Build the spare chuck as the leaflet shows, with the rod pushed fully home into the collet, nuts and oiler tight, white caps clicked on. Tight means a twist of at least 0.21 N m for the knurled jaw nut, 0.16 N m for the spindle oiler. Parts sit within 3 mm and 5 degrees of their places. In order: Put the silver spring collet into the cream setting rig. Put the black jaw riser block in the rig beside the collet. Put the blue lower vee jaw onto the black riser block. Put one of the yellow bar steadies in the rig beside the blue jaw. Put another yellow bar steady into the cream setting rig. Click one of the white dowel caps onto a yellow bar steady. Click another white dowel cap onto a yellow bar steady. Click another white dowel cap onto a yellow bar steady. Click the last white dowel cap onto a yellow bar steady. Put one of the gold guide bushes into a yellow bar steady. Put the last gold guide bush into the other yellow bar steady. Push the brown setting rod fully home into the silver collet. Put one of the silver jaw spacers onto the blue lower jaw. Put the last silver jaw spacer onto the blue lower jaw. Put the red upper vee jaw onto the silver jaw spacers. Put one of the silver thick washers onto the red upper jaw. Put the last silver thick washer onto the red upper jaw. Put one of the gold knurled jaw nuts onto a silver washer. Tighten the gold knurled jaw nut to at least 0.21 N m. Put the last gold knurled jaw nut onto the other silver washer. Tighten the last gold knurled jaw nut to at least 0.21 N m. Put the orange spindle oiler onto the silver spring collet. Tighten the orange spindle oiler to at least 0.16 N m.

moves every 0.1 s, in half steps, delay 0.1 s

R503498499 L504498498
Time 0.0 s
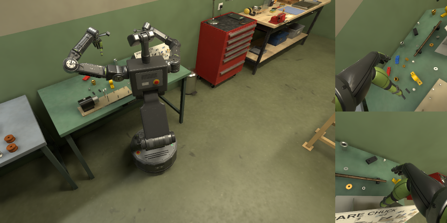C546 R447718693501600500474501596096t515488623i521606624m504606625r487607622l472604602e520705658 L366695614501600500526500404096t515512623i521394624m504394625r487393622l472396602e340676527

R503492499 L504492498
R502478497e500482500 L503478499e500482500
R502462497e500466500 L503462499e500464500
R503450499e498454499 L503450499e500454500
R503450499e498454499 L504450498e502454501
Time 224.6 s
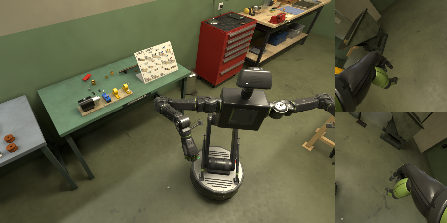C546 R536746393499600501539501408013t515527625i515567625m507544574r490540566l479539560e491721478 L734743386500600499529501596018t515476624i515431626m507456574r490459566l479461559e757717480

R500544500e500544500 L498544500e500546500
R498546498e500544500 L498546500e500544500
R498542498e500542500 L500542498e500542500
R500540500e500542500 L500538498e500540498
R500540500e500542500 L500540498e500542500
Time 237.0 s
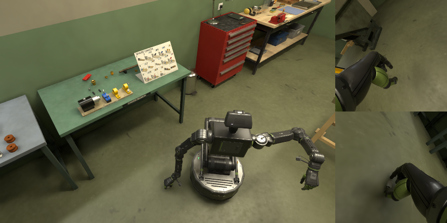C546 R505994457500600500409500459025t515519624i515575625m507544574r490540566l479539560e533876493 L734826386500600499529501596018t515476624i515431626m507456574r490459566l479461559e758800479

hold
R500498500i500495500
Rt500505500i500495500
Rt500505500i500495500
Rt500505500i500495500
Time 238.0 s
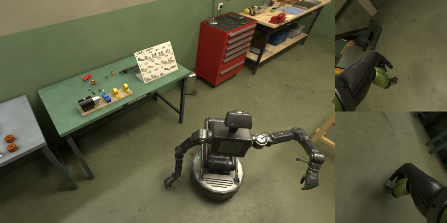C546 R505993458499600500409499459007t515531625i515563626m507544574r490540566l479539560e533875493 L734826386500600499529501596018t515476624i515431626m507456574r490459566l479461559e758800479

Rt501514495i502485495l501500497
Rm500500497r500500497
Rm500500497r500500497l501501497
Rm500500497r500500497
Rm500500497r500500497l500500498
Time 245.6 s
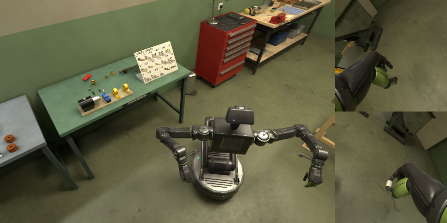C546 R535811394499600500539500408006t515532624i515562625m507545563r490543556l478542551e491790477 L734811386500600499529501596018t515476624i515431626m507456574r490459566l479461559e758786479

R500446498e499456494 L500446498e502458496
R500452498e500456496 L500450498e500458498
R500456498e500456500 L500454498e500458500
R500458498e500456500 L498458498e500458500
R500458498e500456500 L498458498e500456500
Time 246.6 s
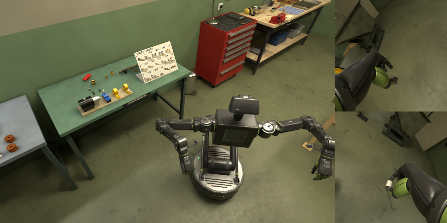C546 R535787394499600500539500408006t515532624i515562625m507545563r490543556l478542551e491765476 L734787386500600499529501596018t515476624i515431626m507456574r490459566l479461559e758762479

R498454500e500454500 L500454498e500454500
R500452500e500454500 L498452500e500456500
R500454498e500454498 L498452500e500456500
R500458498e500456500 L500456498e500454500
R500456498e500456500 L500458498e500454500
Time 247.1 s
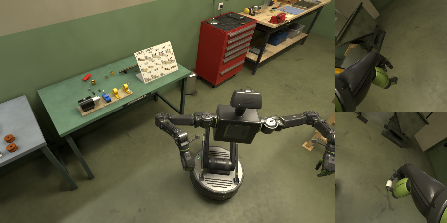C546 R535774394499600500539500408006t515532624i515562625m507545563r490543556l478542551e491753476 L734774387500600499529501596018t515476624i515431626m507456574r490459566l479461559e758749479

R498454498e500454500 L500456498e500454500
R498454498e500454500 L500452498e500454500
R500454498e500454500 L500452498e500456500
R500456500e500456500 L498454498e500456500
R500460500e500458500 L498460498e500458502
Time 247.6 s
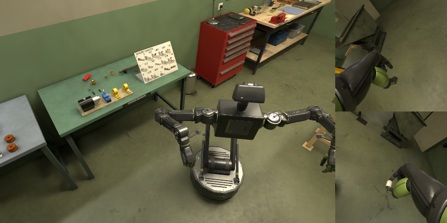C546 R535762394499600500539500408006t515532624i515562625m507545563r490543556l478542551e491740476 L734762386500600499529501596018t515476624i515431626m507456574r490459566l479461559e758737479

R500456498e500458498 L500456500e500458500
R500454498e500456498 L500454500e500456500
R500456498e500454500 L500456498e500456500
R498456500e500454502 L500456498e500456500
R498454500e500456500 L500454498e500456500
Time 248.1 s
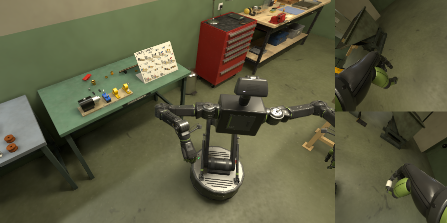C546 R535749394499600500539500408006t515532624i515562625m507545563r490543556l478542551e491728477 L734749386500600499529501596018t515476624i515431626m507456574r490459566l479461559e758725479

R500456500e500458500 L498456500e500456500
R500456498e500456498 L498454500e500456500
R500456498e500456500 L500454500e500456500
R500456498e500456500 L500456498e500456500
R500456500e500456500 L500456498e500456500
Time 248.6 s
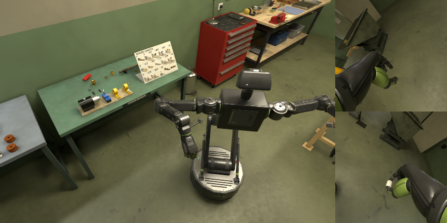C546 R535738394499600500539500408006t515532624i515562625m507545563r490543556l478542551e491716476 L734738386500600499529501596018t515476624i515431626m507456574r490459566l479461559e758713479

R498458500e500456500 L500458500e500456500
R498464500e500456504 L498462500e498456504
R500470500e500458504 L498468500e498456504
R500474500e500470502 L500474500e500468502
R498482500e500482500 L500482500e500482500
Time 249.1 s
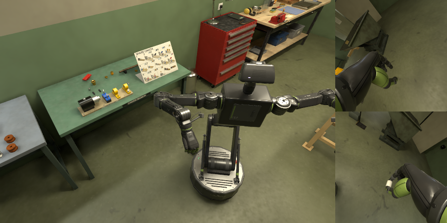C546 R536728394499600500539501408006t515532624i515562625m507545563r490543556l478542551e491705477 L734728386500600499529501596018t515476624i515431626m507456574r490459566l479461559e758701480

R498488500e500490500 L500488500e500492500
Rt501512497
hold
hold
hold
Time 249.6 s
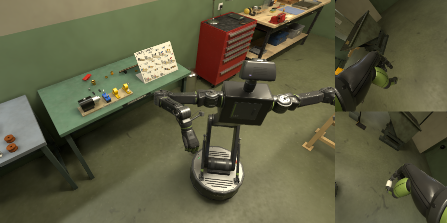C546 R535726394499600500539501408007t515532624i515562625m507545563r490543556l478542551e491704477 L734726386500600499529501596018t515476624i515431626m507456574r490459566l479461559e758700480

R500492500 L498492500
R500480500e500480498 L498478500e500480500
R500462500e500462500 L500462500e500460500
R498450498e500452500 L500450498e500450500
R498450500e500452498 L500448500e500454498
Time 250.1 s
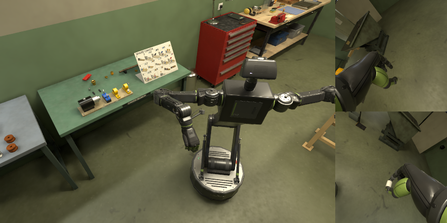C546 R535720394499600500539500408007t515532624i515562625m507545563r490543556l478542551e491697477 L734720386500600499529501596018t515476624i515431626m507456574r490459566l479461559e758694479

R500450500e500454498 L498450500e500456498
R500458500e500458500 L498458500e500456500
R500472500e500466502 L500472500e498464504
hold
hold
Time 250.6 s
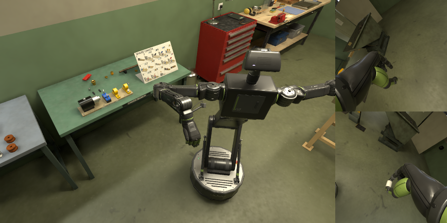C546 R535710394499600500539501408007t515532624i515562625m507545563r490543556l478542551e491688477 L734710386500600499529501596018t515476624i515431626m507456574r490459566l479461559e758684480

hold
hold
hold
hold
B502499497
B504498492
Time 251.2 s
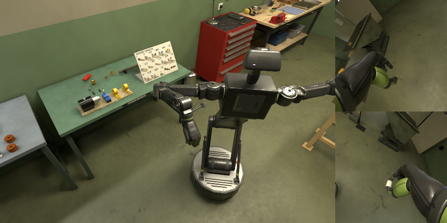C546 R535710394499600500539500408007t515532624i515562625m507545563r490543556l478542551e491688477 L733710386500600499529501596018t515476624i515431626m507456574r490459566l479461559e757684479

B507497487
B510496483
B512495478
B515493474
B517492469
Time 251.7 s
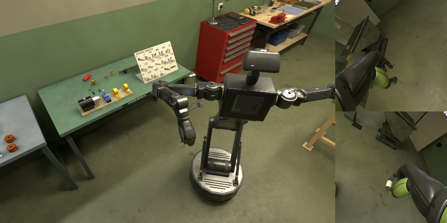C546 R526710396499600500532500405007t515532624i515562625m507545563r490543556l478542551e488688482 L723710373500600499536501593018t515476624i515431626m507456574r490459566l479461559e754684464

B519491465
B522490460
B525488456
B526487452
B528486448
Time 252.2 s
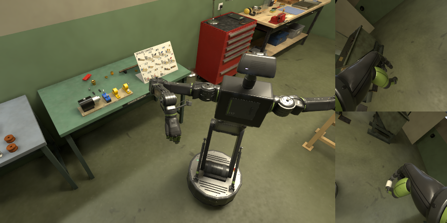C546 R506710401499600500516500401007t515532624i515562625m507545563r490543556l478542551e482688492 L697710348500600499550501586018t515476624i515431626m507456574r490459566l479461559e741684433

L496496501 B530485444
B532484441
B534483438
B536482435
B537481431
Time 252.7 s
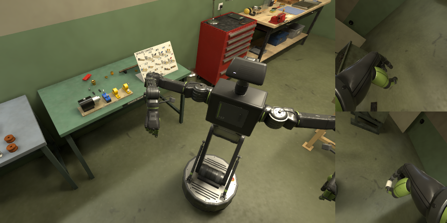C546 R478710415499600500493500400007t515532624i515562625m507545563r490543556l478542551e476688509 L652710319499600500569501572018t515476624i515431626m507456574r490459566l479461559e715684392

B539480429
B540480426
B541479424
B542478422
B543478420
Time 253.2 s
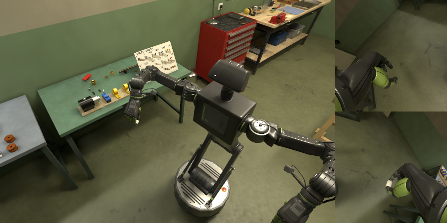C546 R452710437499600501468501405007t515532624i515562625m507545563r490543556l478542551e474688531 L596710300499600500585501552018t515476624i515431626m507456574r490459566l479461559e670684351

B544477418
B545476417
B546476416
B546476415
B546476414
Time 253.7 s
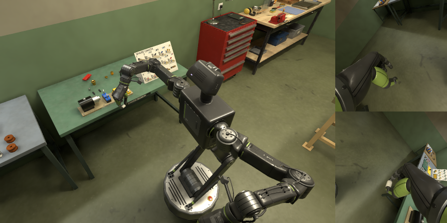C546 R429710472500600501440501420007t515532624i515562625m507545563r490543556l478542551e480688555 L522710297499600500597500523018t515476624i515431626m507456574r490459566l479461559e608684322

B546476414
B546476415
B545475415
B545476415
B545476416
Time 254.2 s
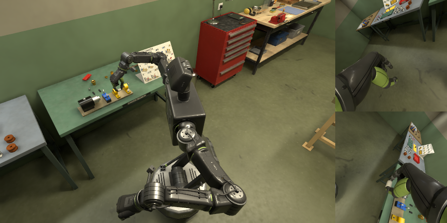C546 R418710515500600501417501444007t515532624i515562625m507545563r490543556l478542551e493688577 L450710319500600500600500490018t515476624i515431626m507456574r490459566l479461559e539684315

B545477417
B544477418
B543477420
B543478422
B542479424
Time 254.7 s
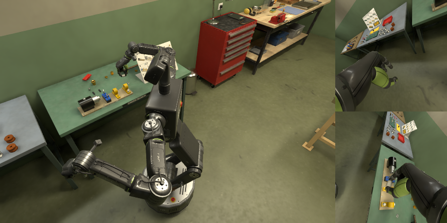C546 R421710557500600501404501472007t515532624i515562625m507545563r490543556l478542551e511688592 L390710361500600500592500460018t515476624i515431626m507456574r490459566l479461559e475684329

B540480426
B538480428
B537481431
B536482434
B534483437
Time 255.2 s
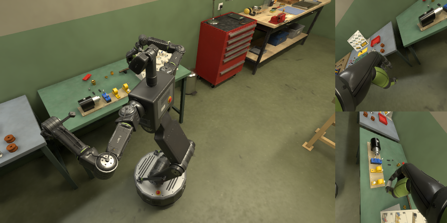C546 R435710591501600501400501500007t515532624i515562625m507545563r490543556l478542551e531688600 L351710411500600500577500436018t515476624i515431626m507456574r490459566l479461559e424684356

B532484441
B530485445
B529486448
B526487452
B524488456
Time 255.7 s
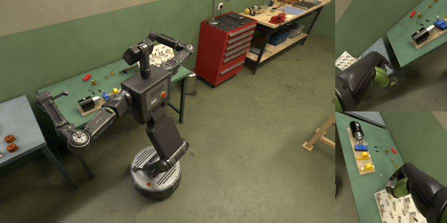C546 R452710615501600500402500521007t515532624i515562625m507545563r490543556l478542551e547688603 L331710457500600500562500421018t515476624i515431626m507456574r490459566l479461559e392684386

B522490460
B520491464
B517492469
B515493473
B512494478
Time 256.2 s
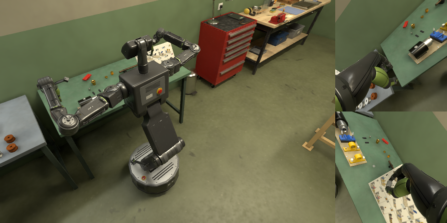C546 R465710628501600500406501535007t515532624i515562625m507545563r490543556l478542551e557688603 L324710489500600500550500413018t515476624i515431626m507456574r490459566l479461559e375684409

B510496482
B507497487
B504498492
hold
hold
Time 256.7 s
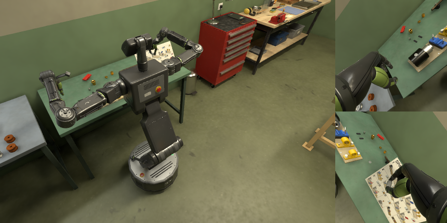C546 R471710632501600500408501540007t515532624i515562625m507545563r490543556l478542551e560688603 L322710501500600500545500411018t515476624i515431626m507456574r490459566l479461559e370684416

hold
hold
hold
hold
E500493
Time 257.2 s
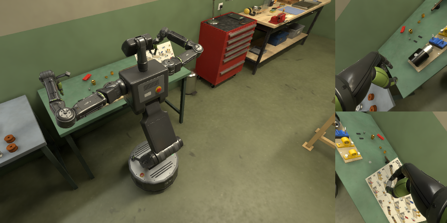C546 R471710632501600500408500539007t515532624i515562625m507545563r490543556l478542551e560688603 L323710500500600501545501411018t515476624i515431626m507456574r490459566l479461559e370684416

E500474
E500453
E500443
E500454
hold
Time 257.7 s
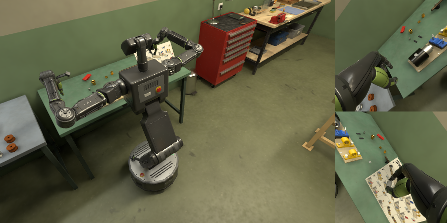C546 R471710632501600500408500539007t515532624i515562625m507545563r490543556l478542551e560688603 L323710500500600501545501411018t515476624i515431626m507456574r490459566l479461559e370684416

hold
hold
hold
hold
hold
R471514495500496500500
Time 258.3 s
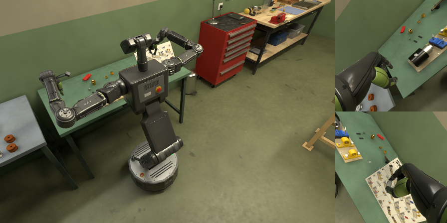C546 R470710632501600501408500539007t515532624i515562625m507545563r490543556l478542551e560688603 L323710500500600501545501411018t515476624i515431626m507456574r490459566l479461559e370684416

R440530492500490500500
R417542490500486500500
R408548488500484500500
R404550487500484500500
R407550487502484501500
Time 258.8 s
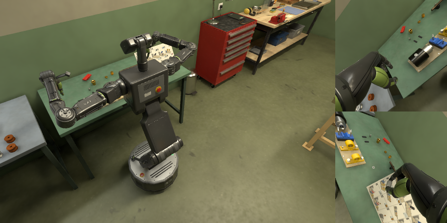C546 R446723629501600500403501526007t515532624i515562625m507545563r490543556l478542551e545690615 L322710500500600500545501411018t515476624i515431626m507456574r490459566l479461559e370684416

R407550487500484503500
R408550486500484503500e419514534
R408550486502484501500e415516529
R408552488502484501500e412522524
R410556490502484501500e414524518
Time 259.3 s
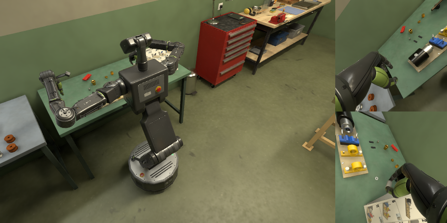C546 R423736626501600500401501512006t515532624i515561625m507545563r490543556l478542551e522695624 L322710500500600501545501411018t515476624i515431626m507456574r490459566l479461559e370683416

R411556488502484501500e416526512
R412554486500484503500
R414556488499486502500
R416558489500486500500
R416560489502484501500
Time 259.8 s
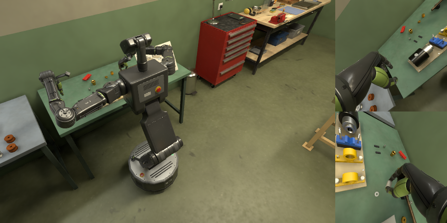C546 R398752622501600500400501497006t515532624i515561625m507545563r490543556l478542551e497703624 L322710500500600501545501411018t515476624i515431626m507456574r490459566l479461559e370684416

R416560489500484503500
R416560489500486503500
R416560489500486503500
R417560490502486501500
R428556493502488501500
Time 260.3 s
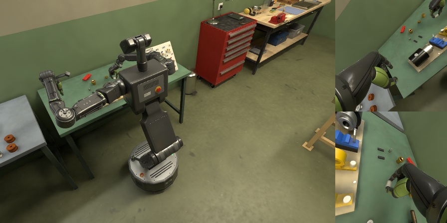C546 R374770619501600499402501483006t515532624i515561625m507545563r490543556l478542551e471713615 L322710500500600500545501411018t515476624i515431626m507456574r490459566l479461559e370684416

R445554493500490503500
R470550497
R492542501
R503524502502500501500
R504506501
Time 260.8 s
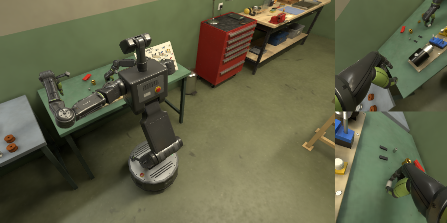C546 R365782618500600500402500478006t515532624i515561625m507545563r490543556l478542551e459719605 L322710500500600501545501411018t515476624i515431626m507456574r490459566l479461559e370684416

hold
hold
hold
hold
R506496499
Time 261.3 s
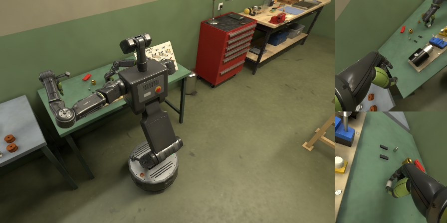C546 R365782618500600500402500478006t515532624i515561625m507545563r490543556l478542551e459719605 L322710500500600501545501411018t515476624i515431626m507456574r490459566l479461559e370684416

hold
hold
R503496500
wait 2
R503500500
R503502500
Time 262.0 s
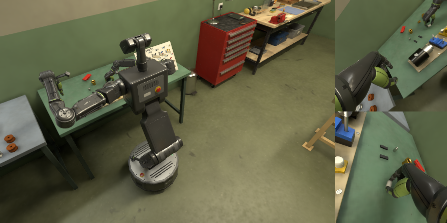C546 R366782618500600500402500478006t515532624i515561625m507545563r490543556l478542551e459719605 L322710500500600501545501411018t515476624i515431626m507456574r490459566l479461559e370684416

R504506498
R502506497
R503506500
R503506500
R503506500
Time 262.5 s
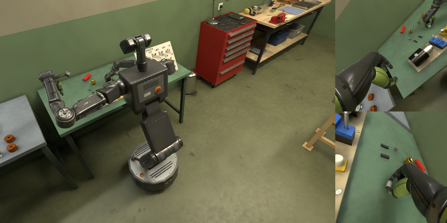C546 R366785618500600500402500478006t515532624i515561625m507545563r490543556l478542551e459720604 L322710500500600501545501411018t515476624i515431626m507456574r490459566l479461559e370684416

R503498500
hold
hold
hold
hold
hold
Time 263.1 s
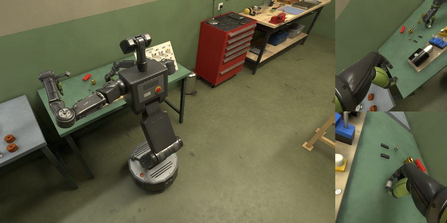C546 R366785618500600500402500478006t515531624i515561625m507545563r490543556l478542551e458720604 L322710500500600501545501411018t515476624i515431626m507456574r490459566l479461559e370684416

Ri502488496 L505500504
Rt501506498i501494498 L511512528502502494500t500504500i500496500
Rt500499500i500501500 L518526559506504489500
R503498500t500497500i500502500 L522536580505504486500
R503494500t500496500i500504500 L524542591506506485500
R503472500t500490500i500510500m500499503r500499502l500499502 L526544595508506483500
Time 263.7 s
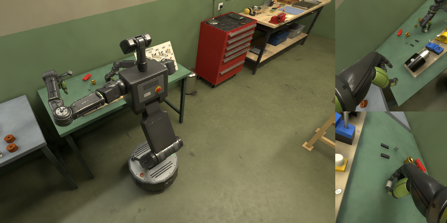C546 R366785618500600500402500478010t515529624i515563625m507545563r490543556l478542551e459720604 L326717514509600503543499410023t515479624i515427626m507456574r490459566l479461559e361686424

R506448499m500498504r500498504l500499503 L527544593509506484500
R513438500t500494500m499500506r500498507l501498505 L530544593509506484500
R526438502500504500500m499500506l501499503 L530544593508506483500
R550438507500510500500m500500506r500500503l501498503 L527546593508504483500
R573440510500512500500r500500502l501499503 L527548593508504483500
